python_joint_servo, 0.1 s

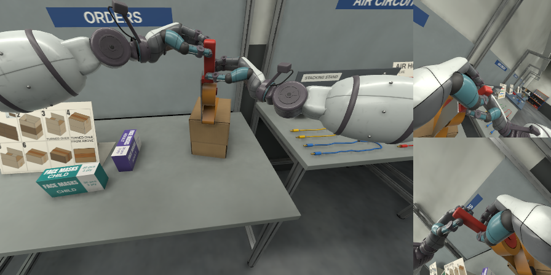R joints 127 55 -101 114 133 18 31, 781 -18 417, 14 99 -7, 95 -12 29, 22, tips 20 39 154, 30 83 154, 6 80 154. L joints 122 52 -81 107 110 -13 52, 769 -2 486, -7 -96 -27, -95 14 -26, 16, tips 21 -37 153, 29 -73 154, 6 -73 154. Torso joints 387. Base. Head 0 38. Camera 238 0 570, 79 0 -62, 0 -100 0
right.servo_j([2.208, 0.954, -1.757, 1.985, 2.328, 0.319, 0.547])
right.gripper.move(0.022)
right.move_thumb(0.020, 0.039, 0.154)
right.move_index(0.030, 0.083, 0.154)
right.move_middle(0.006, 0.080, 0.154)
left.servo_j([2.138, 0.914, -1.418, 1.868, 1.924, -0.233, 0.910])
left.gripper.move(0.016)
left.move_thumb(0.021, -0.037, 0.153)
left.move_index(0.029, -0.073, 0.154)
left.move_middle(0.006, -0.073, 0.154)
torso.move(0.387)
base.move(0.000, 0.000, 0.000)
head.move(-0.002, 0.663)

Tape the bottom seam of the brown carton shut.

right.servo_j([2.206, 0.954, -1.755, 1.984, 2.323, 0.319, 0.547])
right.gripper.move(0.119)
right.move_thumb(0.020, -0.033, 0.140)
right.move_index(0.030, 0.152, 0.136)
right.move_middle(0.006, 0.149, 0.139)
left.servo_j([2.139, 0.914, -1.417, 1.870, 1.925, -0.234, 0.911])
left.gripper.move(0.001)
left.move_thumb(0.025, -0.065, 0.143)
left.move_index(0.029, -0.054, 0.146)
left.move_middle(0.007, -0.062, 0.150)
head.move(0.000, 0.663)
